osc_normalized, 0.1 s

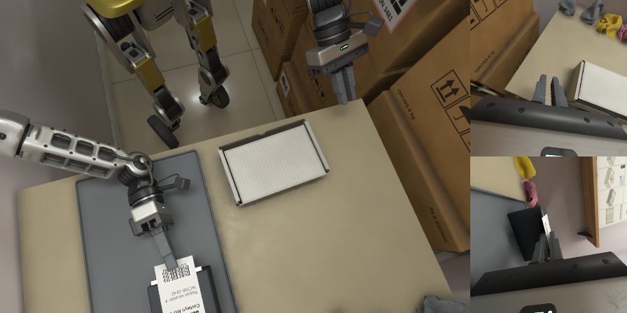R 570 -377 82, 96 -28 -1, 0 0 100, 7. L 562 121 123, 75 -16 -64, -21 -98 0, 11. Base. Camera 607 -250 642, -20 19 -96, 67 74 1

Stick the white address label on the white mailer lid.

[0.003, 0.002, 0.000, 0.000, 0.000, 0.000, 1.00, 0.000, 0.000, 0.000, 0.000, 0.000, 0.000, 0.80, 0.000, 0.000, 0.000]
